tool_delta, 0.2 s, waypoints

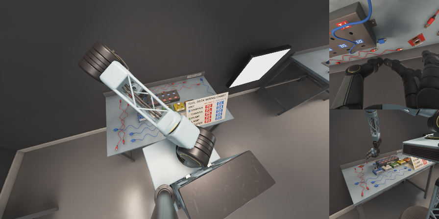R -223 885 743, -12 80 58, -99 -13 -2, 0, tips 0 -14 174, 30 106 171, 0 8 174, -30 106 171. Camera 1886, 0 85 53, 100 0 0

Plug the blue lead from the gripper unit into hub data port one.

R501499500501501501502t500499502i500519486m500504503r500519486
